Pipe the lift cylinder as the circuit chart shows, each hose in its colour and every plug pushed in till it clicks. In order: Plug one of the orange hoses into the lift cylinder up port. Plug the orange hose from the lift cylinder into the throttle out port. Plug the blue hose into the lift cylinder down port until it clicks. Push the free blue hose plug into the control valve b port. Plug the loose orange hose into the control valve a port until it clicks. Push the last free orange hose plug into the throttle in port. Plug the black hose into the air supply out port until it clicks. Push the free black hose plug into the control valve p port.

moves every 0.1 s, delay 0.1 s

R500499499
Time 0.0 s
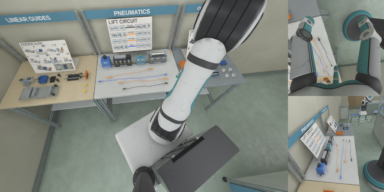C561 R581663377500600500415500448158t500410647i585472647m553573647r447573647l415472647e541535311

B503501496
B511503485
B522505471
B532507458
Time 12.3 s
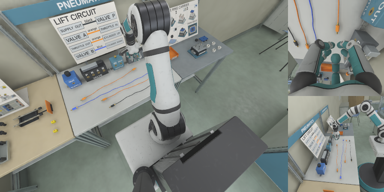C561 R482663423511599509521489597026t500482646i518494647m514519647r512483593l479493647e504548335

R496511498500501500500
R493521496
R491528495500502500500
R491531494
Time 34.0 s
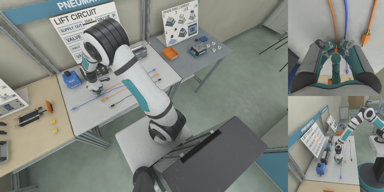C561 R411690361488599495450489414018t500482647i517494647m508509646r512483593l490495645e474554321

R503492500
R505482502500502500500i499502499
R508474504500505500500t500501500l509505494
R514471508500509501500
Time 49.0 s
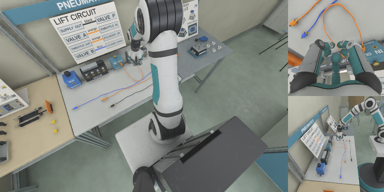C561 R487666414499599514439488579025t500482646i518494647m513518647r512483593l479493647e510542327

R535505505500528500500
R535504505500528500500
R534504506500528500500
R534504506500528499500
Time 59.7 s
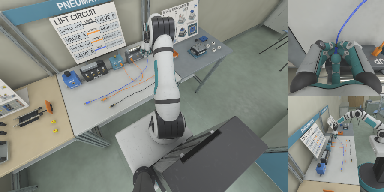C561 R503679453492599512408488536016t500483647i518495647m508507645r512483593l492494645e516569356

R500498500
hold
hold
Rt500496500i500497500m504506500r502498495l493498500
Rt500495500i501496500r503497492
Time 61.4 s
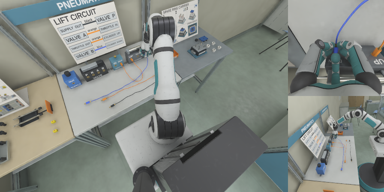C561 R503679452492599512408488536021t500482647i517494647m512514644r510485597l483492645e516569355

R502500497r504497493
R505501494r504497492
R506500492r502499497
R505500492r499500500
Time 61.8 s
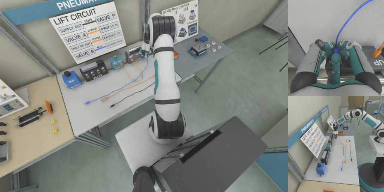C561 R504680451492599512408488536023t500482646i517494647m512514644r513483593l483492645e517568354

R503500494m499500501r499501502l500501501
Rm499501501r499501502l499502501
R501500499500499499500m499501501l499502501
Rm499501501l500502501
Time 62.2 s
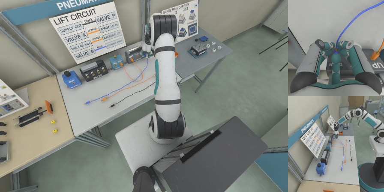C561 R505680449492599512408488536023t500482646i517494647m512514645r513482592l483492645e517566354

R500499499500500500500m499500501l500501501
hold
Rm497496500l504502500
Rm495493499l508503499
Rm495493498l508503498
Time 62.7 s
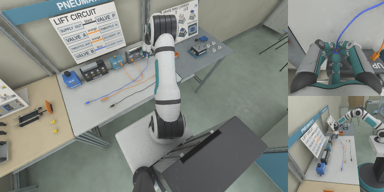C561 R505680449493599511407489536022t500482646i517494647m511515646r513483593l483494646e517566354

Rm494492496l510503496
Rm493491495l510504495
Rm493492496l510504496
Rm495496498l505503498
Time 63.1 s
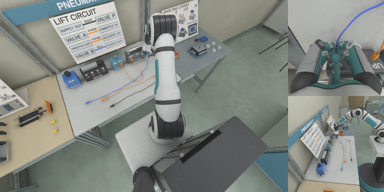C561 R506680449493599511407489536016t500482646i517494647m506507644r513483593l493497644e517566354

Rl503504498
Rm496498498l503504498
Rl502504498
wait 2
R499499500
R498499502
R497498504
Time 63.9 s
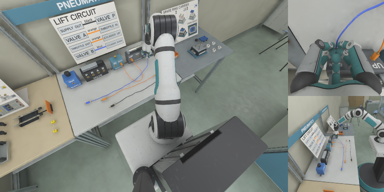C561 R505680449493599511407489536015t500482646i517494647m505505645r513483593l493497645e517567354

R496498506
R494498508
R493497510m494502499l500507499
R493496511m494504500l498508500
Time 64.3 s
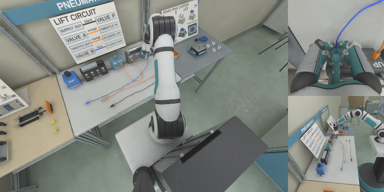C561 R504680451493599511407490536016t500481647i518493647m508501644r513483593l496493644e516568355

R492496512m493503499l499509499
R492497512
R494498509
R494498509
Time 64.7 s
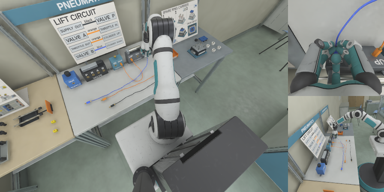C561 R503679453493599510407490536019t500479648i519492648m509500643r513482592l497491643e515570357

hold
R496499506
R498499502
R500499499r499501503
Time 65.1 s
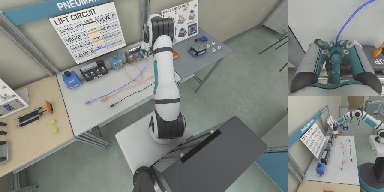C561 R503679453493599511407489536019t500478648i520492648m509499643r513482592l497490643e515570357

R502500497r499501502
Rm493502499r499500501l500509499
Rm494500498
Rm494499497r500500499l502507497
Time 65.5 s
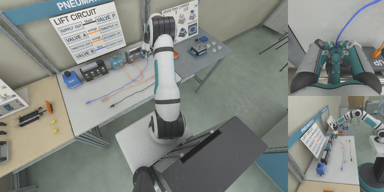C561 R504679451493599511407489536016t500480647i519493647m507502644r512483594l495493644e516568355

Rm494498497
Rm504506501l493498501
R500499500l493498501
Rm504506501l493498501
Rm504506500l493498500
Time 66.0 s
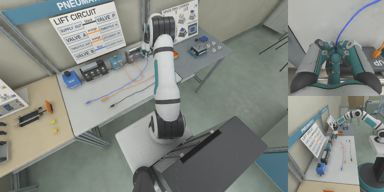C561 R504680451493599511407489536018t500481647i518494647m510506644r512483593l492492643e516568355

Rm504506500l493498500
Rm504506500r501499500l493497500
Rm505507502l492497502
Rm502505502l494499502
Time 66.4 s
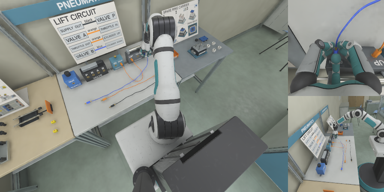C561 R504679451493599511407489536023t500482647i517494647m514512644r512483593l484490643e516568355

Rm500504502l496502502
Rm498503501r499501500l498503502
R500499499m498502501l499503502
Rl500502501
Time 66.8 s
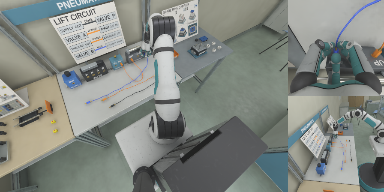C561 R504679451493599511407489536025t500482647i517494647m514518646r512483593l479492646e517568355

hold
R500498499
R501495498
R502490496
R502482491
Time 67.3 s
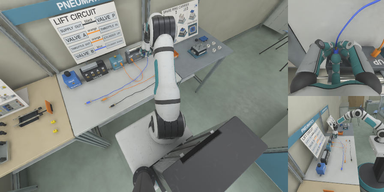C561 R504678451493599511407489536025t500482647i517494647m513518646r512483593l479493647e517568355

R502476485
R501474474
R497476464500498500500
R489481458500495500500
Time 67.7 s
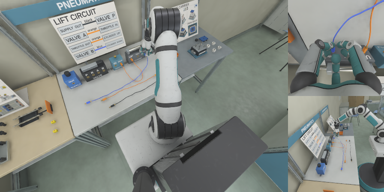C561 R504668442493599512407489535025t500482647i517494647m513518646r512483593l479493647e517559348

R480487456500492500500
R471493458499488500500
R464498461499486500500
R460501462499485500500
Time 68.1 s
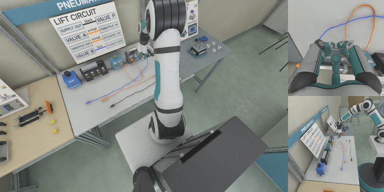C561 R494664424491599511403489521025t500482647i517494647m513518646r512483593l479493647e515546335

R459502463500485501500
R459502464500484501500
R460502464499484500500
R459502464499484500500
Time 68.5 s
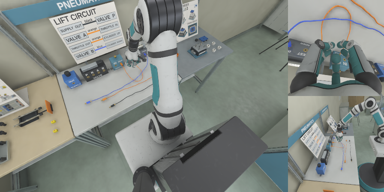C561 R475665408489599509401489497025t500482647i517494647m513518646r512483593l479493647e509542326

R459502465500484501500
R459502465500485501500
R459502464499485500500
R459502464499484500500
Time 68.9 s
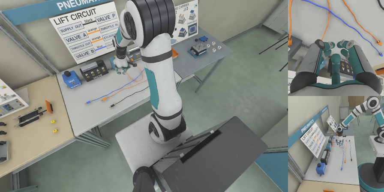C561 R456666392487599506404489474025t500482647i517494647m513518646r512483593l479493647e503539320

R460503464500484501500
R460502465500484501500
R459501465500484501500
R459502465499485501500
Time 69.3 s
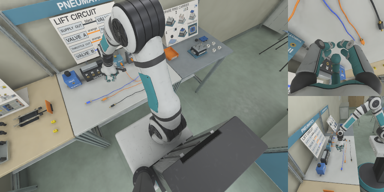C561 R440668378487599503412489454025t500482647i517494647m513518646r512483593l479493647e496539315

R459502465499485500500
R459502465500484500500
R459503464500484501500
R459502464499485501500
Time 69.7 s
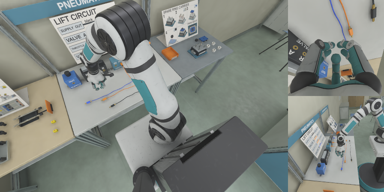C561 R419669360487599499428490431025t500482647i517494647m513518646r512483593l479493647e488541312

R460502465499485501500
R461502467500485501500
R465502469500486501500
R474501476499489501500
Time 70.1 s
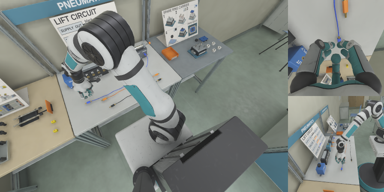C561 R402671347487599496443490418025t500482647i517494647m513518646r512483593l479493647e479545308

R483500485499493501500
R492499493
R499499498500499500500
R502498500
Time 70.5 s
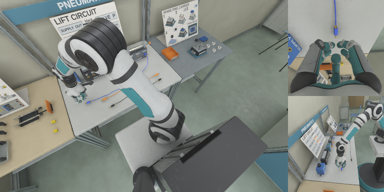C561 R394671339488599494453489412025t500482647i517494647m513518646r512483593l479493647e474547306

hold
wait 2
R502499501
hold
hold
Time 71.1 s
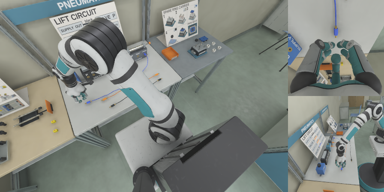C561 R394671340488599494454489412025t500482647i517494647m513518646r512483593l479493647e474547307

hold
R505504501
R508510503
R511518505
R512525505
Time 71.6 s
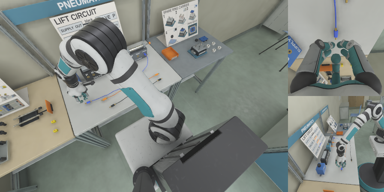C561 R395673340488599494454489412025t500482647i517494647m513518646r512483593l479493647e474548307

R511527504
R508525503
R505521501500501501500
R502516500
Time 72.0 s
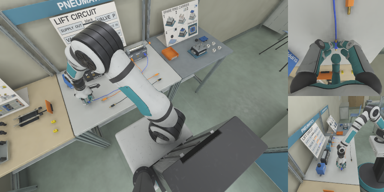C561 R399685342488599494454489412025t500482647i517494647m513518646r512483593l479493647e471552311

R501509500
R501504500
hold
hold
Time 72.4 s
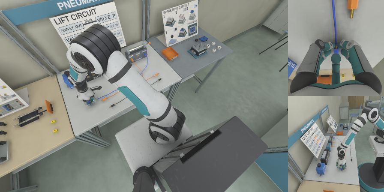C561 R400690343487599494453488412024t500482646i517494646m513518646r512483593l479493647e469554312

Ri501500501
hold
Ri502499501m495494500l507503500
Rm495493499l508503499
Rt500498501m494492498l509503498
Ri503498502m493491496l511504496
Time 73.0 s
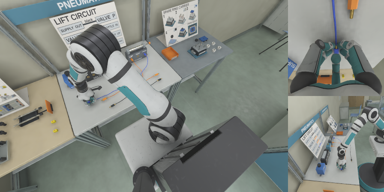C561 R399690343487599494453489413021t500483646i517495646m511514647r512483593l483494647e469554312

Rm493491495l511504495
Ri503497502m493491495l511504495
Ri504497502m493491494l511504494
hold
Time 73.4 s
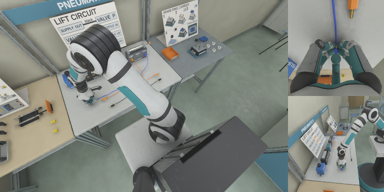C561 R399690343487599494453489413017t500482646i517494647m508509645r512483593l490495645e469554312

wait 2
R502497499
R502491500
R504480502500503500500t500501500i498502499
R507471506500507500500t500501500
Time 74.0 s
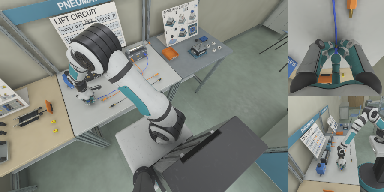C561 R400687343487599494452488413018t500481647i520492648m508508645r512483593l490495645e470553312

R512469512500512500500
R516472516500518500500
R519477521500523500500
R521483523500525500500
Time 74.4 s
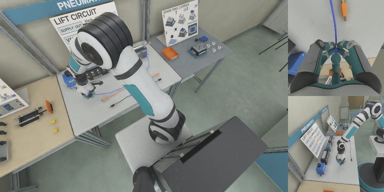C561 R405675349486599497434488426017t500482647i518495647m508508645r512483593l490495645e478546310

R522489524500525499500
R522492524500526499500
R522496524500526500500
R522498524501526500500
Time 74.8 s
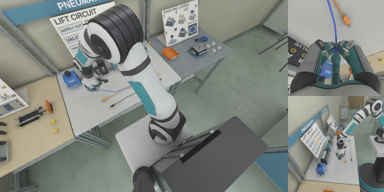C561 R414671360486599502410489458017t500482647i518495647m508508645r512483593l490495645e484543311

R521499524501526500500
R521499524500526500500
R521500525500526500500
R520501526500525500500
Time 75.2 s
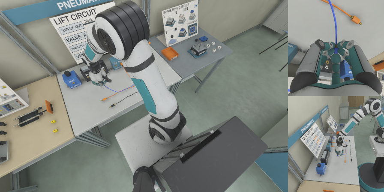C561 R424671371488599508401488497017t500482647i518495647m508508645r512483593l490495645e488542313

R517503528500524500500
R512506530500522499500
R505510530500516499500
R498511530501510500500
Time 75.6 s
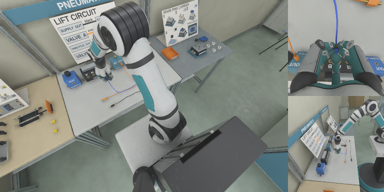C561 R429673382492599511405489528017t500482647i518495647m508508645r512483593l490495645e488544319

R492511526501506500500
R490510522
R491507518
R493503514
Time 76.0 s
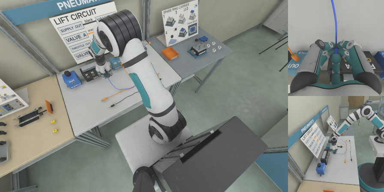C561 R426679395494599512408490538017t500482647i518495647m508508645r512483593l490495645e483552327

R495500509
R498499505
R500499502
hold
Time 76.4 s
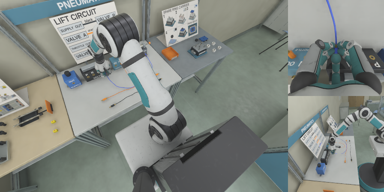C561 R424679399493599512408489538017t500482647i518495647m508508645r512483593l490495645e481555330

R501499500
hold
Rm492492495l510505495
Rm490491493l512507492
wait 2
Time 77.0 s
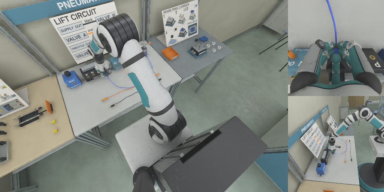C561 R423679399493599512408489538017t500482647i518495647m508508646r512483593l491495646e481556330

hold
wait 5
R501499501
R500499502500500501500
R499499504
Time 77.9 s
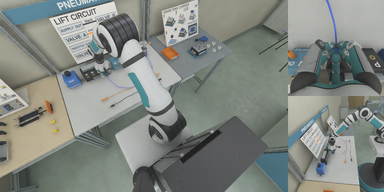C561 R423679399493599512408489538017t500482647i518495647m508508646r512483593l491495645e481556330

R499498505
R498498505
R498498505
R499499504
